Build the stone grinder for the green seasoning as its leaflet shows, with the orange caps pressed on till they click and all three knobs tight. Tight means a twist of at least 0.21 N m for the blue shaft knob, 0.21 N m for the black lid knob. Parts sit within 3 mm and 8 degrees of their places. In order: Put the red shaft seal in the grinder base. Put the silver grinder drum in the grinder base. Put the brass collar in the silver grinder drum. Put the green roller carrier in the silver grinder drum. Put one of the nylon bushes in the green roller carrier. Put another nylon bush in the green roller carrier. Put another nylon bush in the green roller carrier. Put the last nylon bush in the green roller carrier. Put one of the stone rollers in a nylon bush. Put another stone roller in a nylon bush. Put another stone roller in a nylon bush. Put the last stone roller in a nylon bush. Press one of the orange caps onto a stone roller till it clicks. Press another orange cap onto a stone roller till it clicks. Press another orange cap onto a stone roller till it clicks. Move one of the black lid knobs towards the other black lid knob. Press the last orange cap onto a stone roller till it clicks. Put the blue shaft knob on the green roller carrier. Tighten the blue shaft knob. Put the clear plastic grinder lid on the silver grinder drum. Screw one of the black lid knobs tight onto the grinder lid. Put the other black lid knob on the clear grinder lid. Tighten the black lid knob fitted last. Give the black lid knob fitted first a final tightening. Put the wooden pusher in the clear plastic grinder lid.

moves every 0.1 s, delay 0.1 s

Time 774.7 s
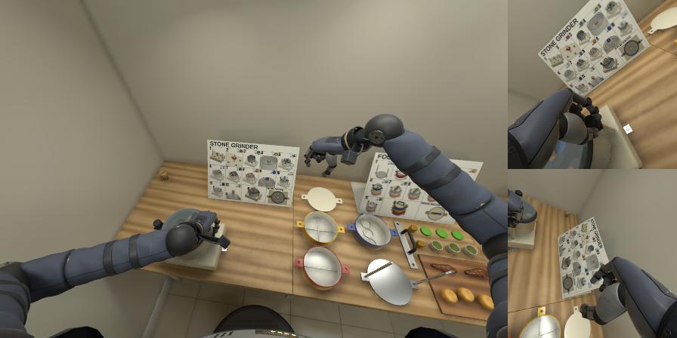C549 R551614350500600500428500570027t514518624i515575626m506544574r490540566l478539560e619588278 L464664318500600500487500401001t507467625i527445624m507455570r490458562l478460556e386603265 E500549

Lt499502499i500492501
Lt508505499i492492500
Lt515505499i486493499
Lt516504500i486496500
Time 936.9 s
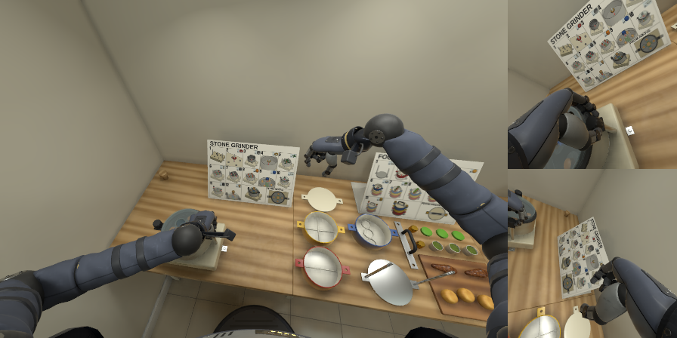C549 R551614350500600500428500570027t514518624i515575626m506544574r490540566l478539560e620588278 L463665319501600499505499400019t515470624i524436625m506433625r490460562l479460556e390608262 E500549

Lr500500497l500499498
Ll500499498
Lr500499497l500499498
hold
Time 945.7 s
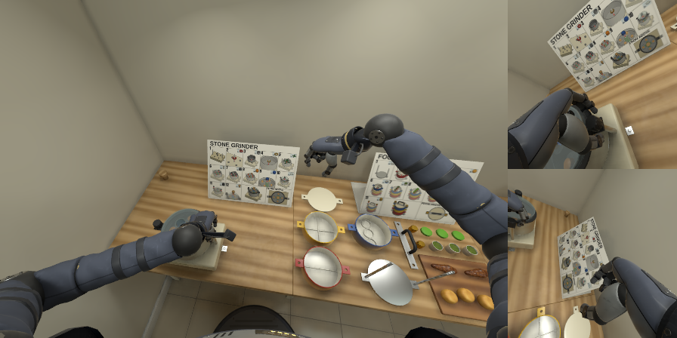C549 R551614350500600500428500570027t514518624i515575626m506544574r490540566l478539560e620588278 L463665319501600499504499400037t515479624i524427625m506428625r490460566l479460559e390609262 E500549

Lt500496500m500505500
Lt500496500i500504500m500502500
Lt500496500m500500499
Lt500496500i500503500m500499499
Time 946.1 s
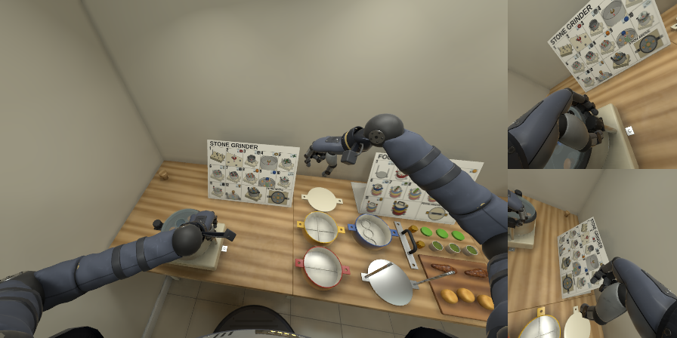C549 R551615350500600500428500570027t514518624i515575626m506544574r490540566l478539560e620588278 L463665319500600499504499400027t515474624i524433625m506432626r490460566l479460559e390609262 E500549

Lt500496500i500504500
Lt500496500
Lt500499500i500499500m500499500
Lt500492498i499503499m500504499r500500499
Lt502480493i499509497m500510497r500500497l500500498
Lt503472488i498515495m500514495
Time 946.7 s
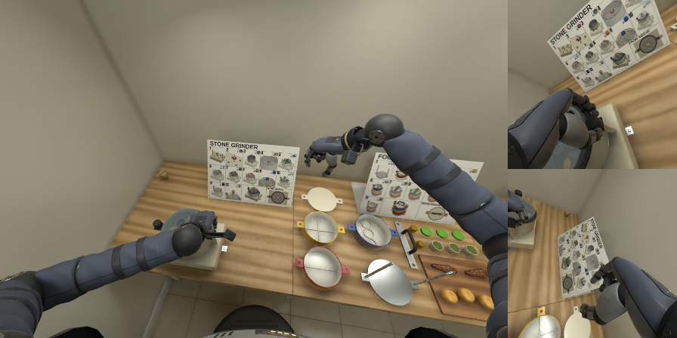C549 R551614350500600500428500570027t514518624i515575626m506544574r490540566l478539560e620588278 L463665319501600499504499400021t515469624i523435625m506431625r490460565l479460559e390609262 E500549

Lt502476491i498512496m499511496r500500497l500500497
Lt503475490i498513496m499513496r500500497
Lt504471487i498514495m499515494l501499498
Lt504468485i498516494m500516493r500500497l501499498
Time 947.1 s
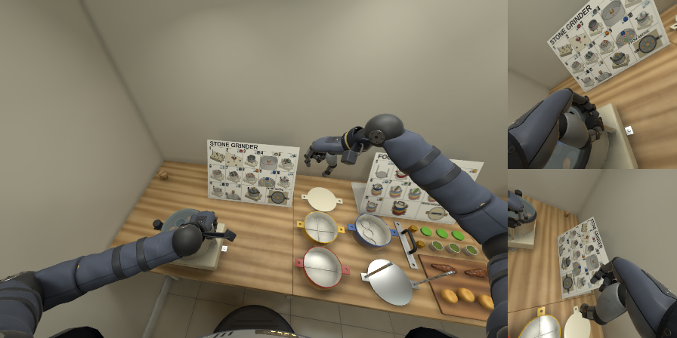C549 R551614350500600500428500570027t514518624i515575626m506544574r490540566l478539560e619588278 L463665319501600499504499400018t515468624i524438624m506432625r490460561l479460556e390609262 E500549

Lm500516493l500499498
Lr500499497l500500498
Li497514495l500500498
hold
Lt505468485r500499498l500499498
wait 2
L499500501500502500500m499517493r500498499
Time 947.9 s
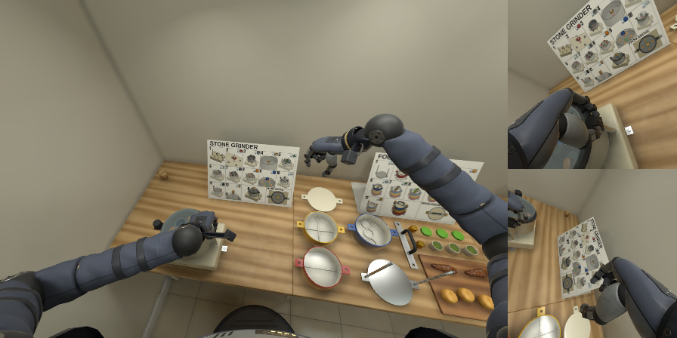C549 R551614350500600500428500570027t514518624i515575626m506544574r490540566l478539560e619588278 L463665319501600499504499400017t516467624i525438624m506432624r490458556l478458551e390609262 E500549

L499500501500504500500
L499500501500506500500
L499500501500507500500
L499500501500507500500
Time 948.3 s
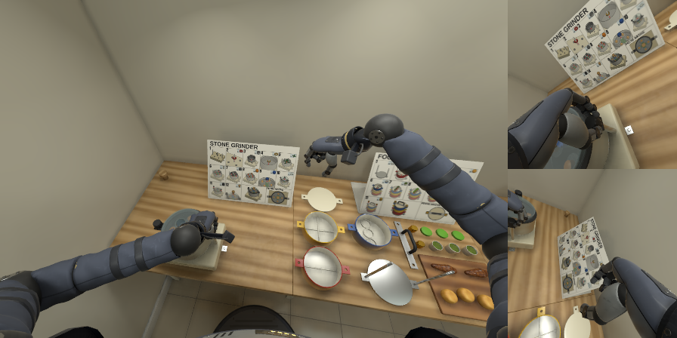C549 R551614350500600500428500570027t514518624i515575626m506544574r490540566l478539560e619588278 L463665319500600499498499400017t516467624i524438624m506432624r490457556l478458551e389608262 E500549

L499500501500507500500
L500500501500506500500
L500500501500506500500
L500500500500507500500t501468485m500515494
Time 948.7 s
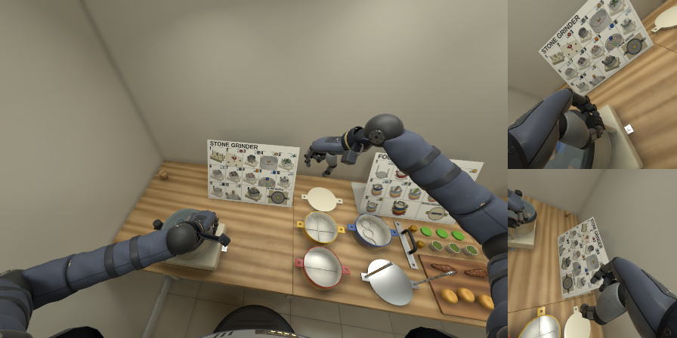C549 R551614350500600500428500570027t514518624i515575626m506544574r490540566l478539560e620588278 L463665319500600499488499401016t518467624i524438624m506433624r490457556l478458551e387605262 E500549

L500500501500507500500
L500500501500507499500
L500500500500507499500t499468485m500514494
L501500500500507500500
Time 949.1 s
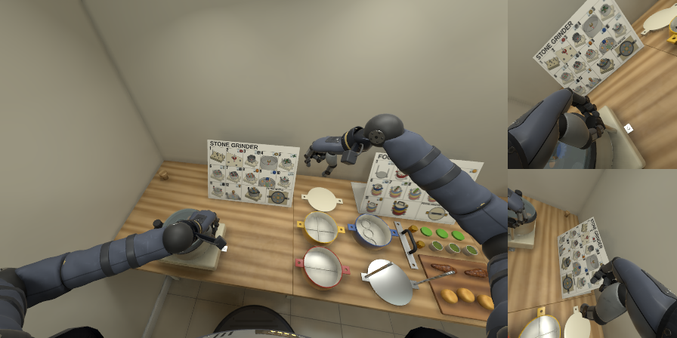C549 R551614350500600500428500570027t514518624i515575626m506544574r490540566l478539560e620588278 L463665319500600499479499402016t520467624i524438624m506434624r490457556l478458551e385603262 E500549

L501500500500507500500
L501500500500507500500t497469485i497515494
L501500501500507500500
L501500501500506500500t495469485
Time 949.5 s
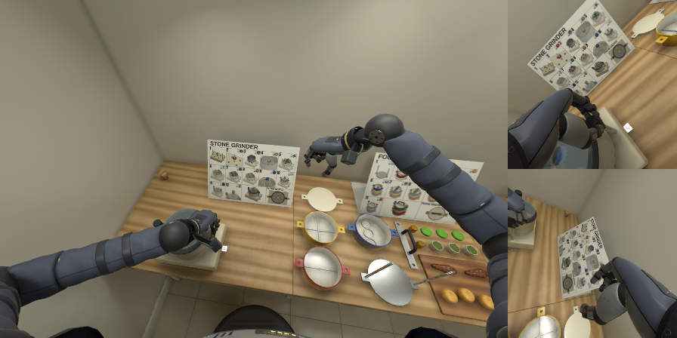C549 R551614350500600500428500570027t514518624i515575626m506544574r490540566l478539560e620588278 L463665319500600499469500405015t520467623i524438625m505434624r490457556l478458551e383601262 E500549

L501500500500505500500
hold
L500500501500503500500
L500500501500503500500t493469485
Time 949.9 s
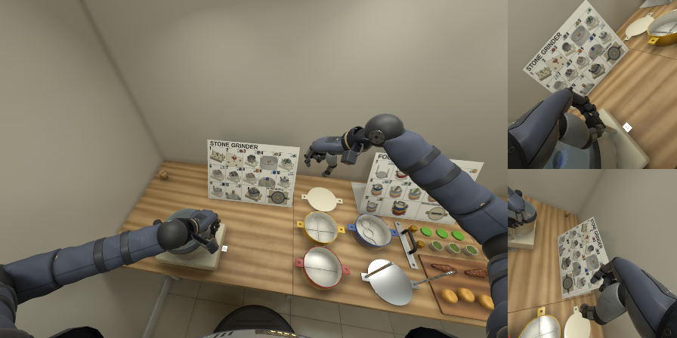C549 R551614350500600500428500570027t514518624i515575626m506544574r490540566l478539560e620588278 L463665319500600499463499407015t520467623i523438624m505434624r490457556l478458551e382599263 E500549

L500500500500503500500
L500500501500503500500
L500500501500503500500
L500499501500503500500t492469485i498514495
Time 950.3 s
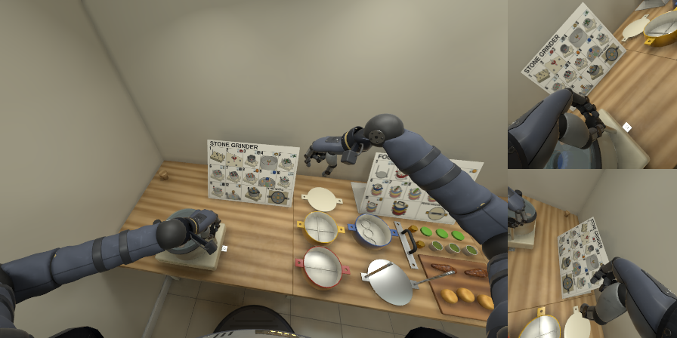C549 R551614350500600500428500570027t514518624i515575626m506544574r490540566l478539560e620588278 L463665319500600499459499409015t520466623i524438624m505434624r490457556l478458551e382599263 E500549

L500500501500503500500
L500500501500503500500t491470485
L500499501500503500500
L498499502500503500500t492470485i498509496m501515493
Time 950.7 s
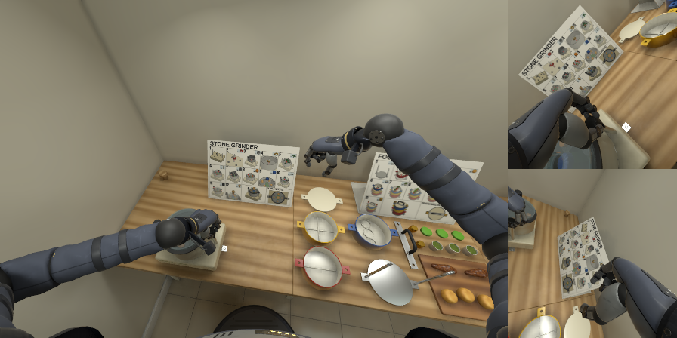C549 R551614350500600500428500570027t514518624i515575626m506544574r490540566l478539560e620588278 L463665319500600499456499410013t519466623i524441624m505433624r490457556l478458551e382598263 E500549

Li499506498m501516493
L496499504500502500500
L497499504500503501500
L497499503501503501500
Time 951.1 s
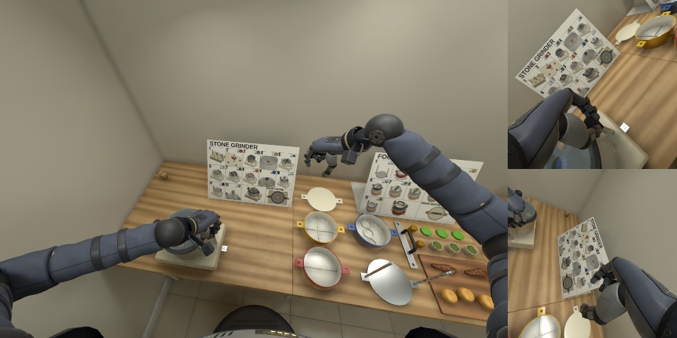C549 R551614350500600500428500570027t514518624i515575626m506544574r490540566l478539560e619588278 L463665318501600499453499412012t517465623i523444623m507433624r490457556l478458551e381597264 E500549

hold
L497499504500504500500
L497499504500506500500
L496499504500507500500i499504498
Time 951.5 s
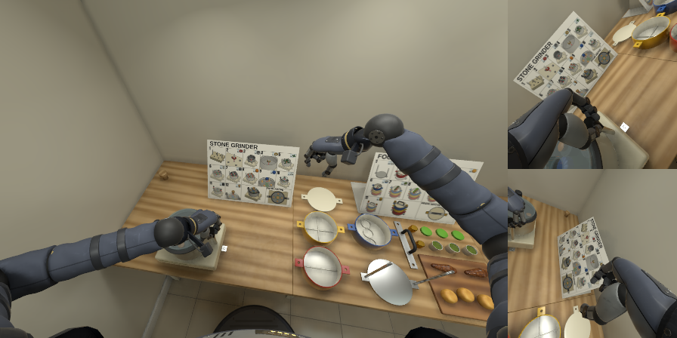C549 R551614350500600500428500570027t514518624i515575626m506544574r490540566l478539560e619588278 L463665318501600499448499414011t517465623i523444623m507433624r490457556l478458551e380596264 E500549

L496499504500507501500
L496499506501507501500t494473487i499500500
L496499506501507501500
L496499506501506500500m498516493
